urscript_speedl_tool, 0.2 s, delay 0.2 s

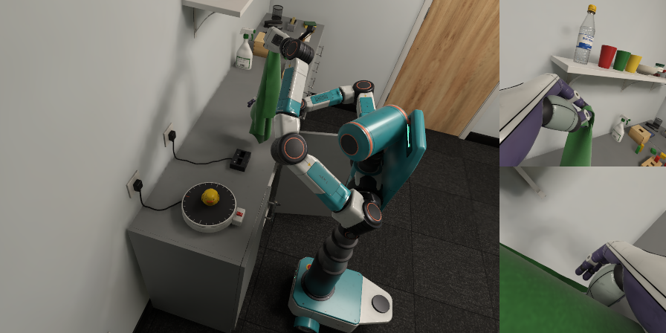R 101 997 1296, -84 11 -53, -53 0 84, 25, tips 15 28 122, 24 68 123, 6 69 123, -9 31 78, -19 33 70. L 160 611 1224, 18 52 84, 88 29 -37, 0, tips 18 -51 121, 22 -61 122, 5 -42 121, -12 -48 119, -28 -50 106. Camera 2086, 6 74 67, 100 -9 0

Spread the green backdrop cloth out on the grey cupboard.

speedl(in_tool([0.000, 0.000, 0.000, 0.00, 0.00, 0.00]), a=5) # right
rq_move(228) # right
set_thumb([0.000, 0.011, 0.000]) # right
set_index([0.000, -0.011, -0.005]) # right
set_middle([0.000, -0.017, 0.000]) # right
set_ring([0.000, 0.000, 0.000]) # right
set_little([0.000, 0.000, 0.000]) # right
speedl(in_tool([0.000, 0.000, 0.000, 0.00, 0.00, 0.00]), a=5) # left
rq_move(255) # left
set_thumb([0.000, 0.000, 0.000]) # left
set_index([0.000, 0.000, 0.000]) # left
set_middle([0.000, 0.000, 0.000]) # left
set_ring([0.000, 0.000, 0.000]) # left
set_little([0.000, 0.000, 0.000]) # left
